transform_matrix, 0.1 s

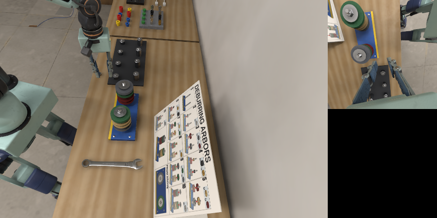R 281 273 184, 1 0 -100, -92 -38 -1, 37. Base. Camera 600 -221 758, -6 56 -83, 97 23 9
matrix: 0.380 -0.925 0.007 0.281 -0.925 -0.380 -0.003 0.273 0.006 -0.005 -1.000 0.184; gripper: 0.037
base: 0.000 0.000 0.000

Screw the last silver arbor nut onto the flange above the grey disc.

matrix: 0.634 -0.773 0.000 0.249 -0.773 -0.634 0.003 0.311 -0.002 -0.001 -1.000 0.166; gripper: 0.043
